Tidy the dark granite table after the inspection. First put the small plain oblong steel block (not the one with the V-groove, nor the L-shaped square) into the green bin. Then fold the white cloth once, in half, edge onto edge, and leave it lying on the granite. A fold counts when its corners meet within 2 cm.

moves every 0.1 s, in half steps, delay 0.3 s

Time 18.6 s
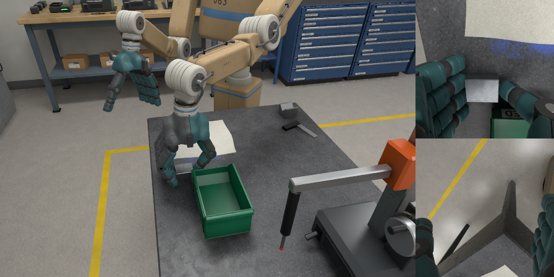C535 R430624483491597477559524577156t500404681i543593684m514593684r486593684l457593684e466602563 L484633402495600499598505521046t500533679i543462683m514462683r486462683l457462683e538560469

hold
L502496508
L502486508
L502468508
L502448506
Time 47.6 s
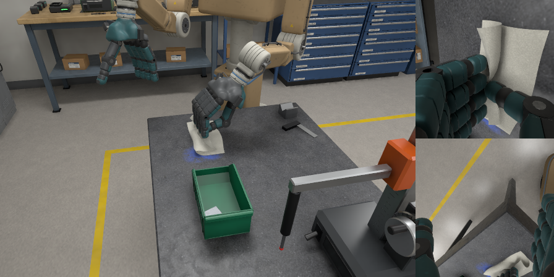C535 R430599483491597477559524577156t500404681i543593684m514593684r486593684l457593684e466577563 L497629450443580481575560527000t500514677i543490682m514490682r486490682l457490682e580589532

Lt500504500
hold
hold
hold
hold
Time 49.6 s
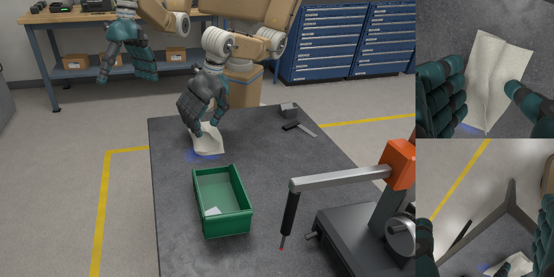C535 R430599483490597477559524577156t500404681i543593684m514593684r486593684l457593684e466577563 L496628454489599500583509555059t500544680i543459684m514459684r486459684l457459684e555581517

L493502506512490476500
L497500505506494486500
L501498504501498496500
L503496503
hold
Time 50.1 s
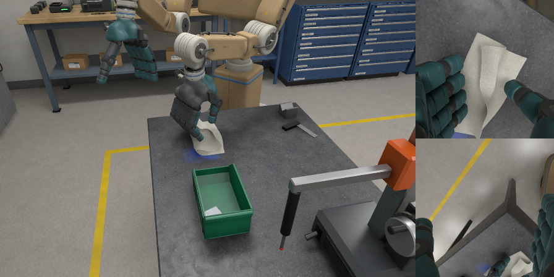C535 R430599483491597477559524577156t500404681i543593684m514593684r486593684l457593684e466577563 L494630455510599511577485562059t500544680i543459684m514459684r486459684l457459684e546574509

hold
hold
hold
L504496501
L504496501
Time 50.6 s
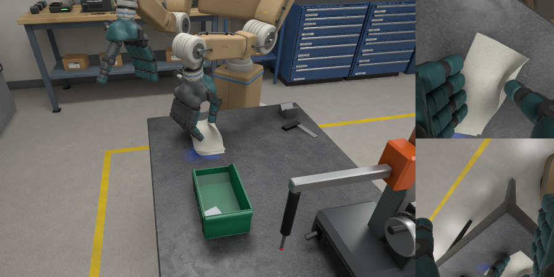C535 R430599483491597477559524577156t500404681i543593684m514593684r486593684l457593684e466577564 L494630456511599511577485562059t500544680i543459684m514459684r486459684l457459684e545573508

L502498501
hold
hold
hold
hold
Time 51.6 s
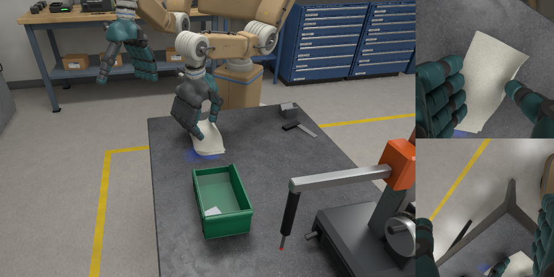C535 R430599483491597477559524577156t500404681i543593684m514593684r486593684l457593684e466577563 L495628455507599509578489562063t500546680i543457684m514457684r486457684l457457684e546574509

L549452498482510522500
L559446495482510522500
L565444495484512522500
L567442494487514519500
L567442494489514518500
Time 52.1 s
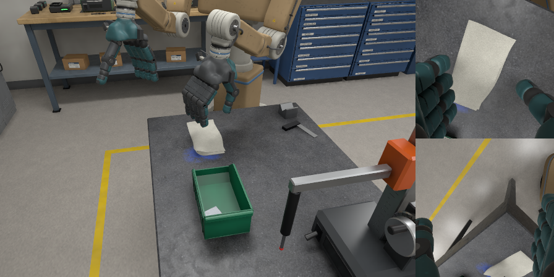C535 R430599483491597477559524577156t500404681i543593684m514593684r486593684l457593684e466577563 L505616456487599493581515556097t500562680i543440684m514440684r486440684l457440684e557583521

L565440495493514512500
L561442494496514507500
L536462495
L513486500
hold
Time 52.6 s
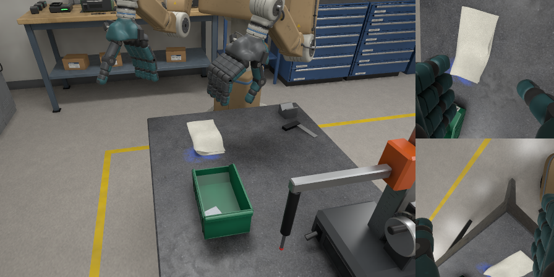C535 R430599483491597477559524577156t500404681i543593684m514593684r486593684l457593684e466577563 L522600454470594485584534542098t500564680i543439684m514439684r486439684l457439684e584586517

hold
hold
hold
hold
hold
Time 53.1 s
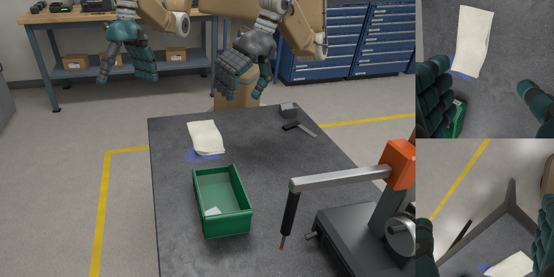C535 R430599483491597477559524577156t500404681i543593684m514593684r486593684l457593684e466577563 L525598453469594485585534540098t500564680i543439684m514439684r486439684l457439684e593584511

hold
hold
hold
hold
hold
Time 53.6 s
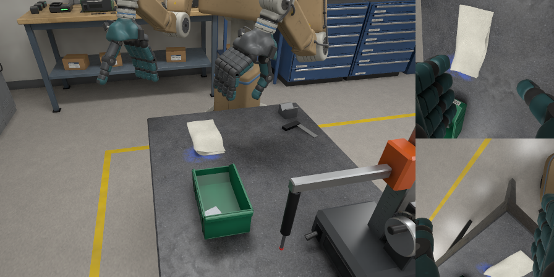C535 R430599483491597477559524577156t500404681i543593684m514593684r486593684l457593684e466577563 L525598453469594486585534540098t500564680i543439684m514439684r486439684l457439684e593584511

hold
hold
hold
hold
hold
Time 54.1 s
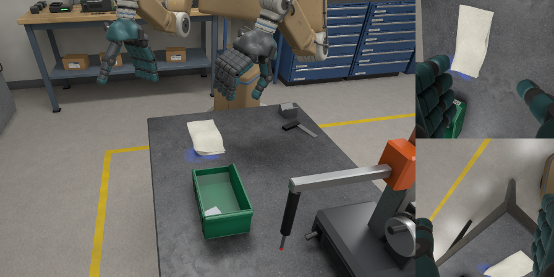C535 R430599483490597477559524577156t500404681i543593684m514593684r486593684l457593684e466577563 L525598453469594486585534540098t500564680i543439684m514439684r486439684l457439684e593584511

hold
hold
hold
hold
hold
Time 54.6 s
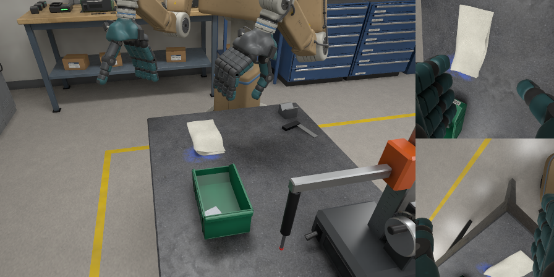C535 R430599483490597477559524577156t500404681i543593684m514593684r486593684l457593684e466577563 L525598453469594486585534540098t500564680i543439684m514439684r486439684l457439684e593584511

done
